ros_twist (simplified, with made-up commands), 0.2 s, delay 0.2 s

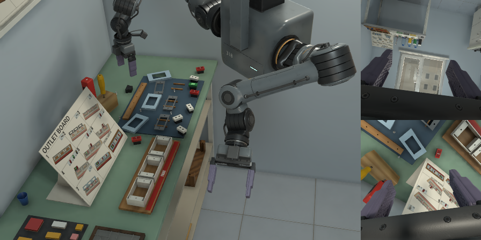R 350 -423 341, 2 -1 -100, 2 100 -1, 94. L 512 431 420, 67 56 -50, -64 77 0, 94. Base. Camera 1098 1145 1403, -42 -66 -62, -81 58 -7

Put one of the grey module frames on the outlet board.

right_twist: {linear: {x: -0.057, y: -0.076, z: -0.077}, angular: {x: -0.01, y: -0.03, z: 0.01}}
right_gripper: {position: 0.094}
left_twist: {linear: {x: 0.000, y: 0.000, z: 0.000}, angular: {x: 0.00, y: 0.00, z: 0.00}}
left_gripper: {position: 0.094}
cmd_vel: {linear: {x: 0.000, y: 0.000}, angular: {z: 0.00}}
